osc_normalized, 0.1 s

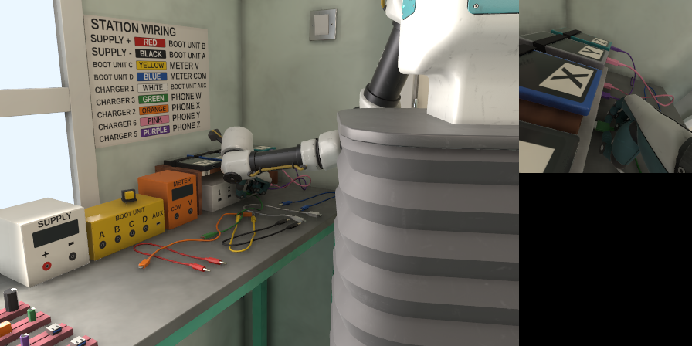R 380 -569 18, 28 -23 -93, -56 -82 4, 3, tips 13 34 106, 19 59 108, 7 45 63, -10 43 56, -22 42 51. Base. Camera 169 580 361, 14 -96 -23, -99 -15 0

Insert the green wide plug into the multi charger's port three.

[0.009, -0.003, -0.002, 0.001, -0.001, -0.014, 1.00, 0.008, 0.035, -0.025, 0.007, -0.032, -0.026, 0.000, 0.000, 0.000, 0.000, -0.001, 0.008, 0.000, 0.000, 0.000, 0.000, 0.000, 0.000]
